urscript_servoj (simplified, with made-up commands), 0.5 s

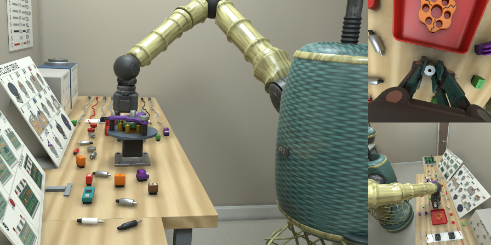R joints 155 50 13 122 -66 -58 -44, 597 -383 19, 1 0 -100, -99 12 -1, 22. Torso joints 450. Camera 668 894 375, -21 -95 -23, -98 20 5
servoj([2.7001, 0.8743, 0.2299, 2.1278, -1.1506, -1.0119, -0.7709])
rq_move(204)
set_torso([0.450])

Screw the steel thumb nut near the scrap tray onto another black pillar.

servoj([2.7632, 0.8847, 0.3155, 2.1342, -1.0845, -1.1261, -1.0284])
rq_move(210)
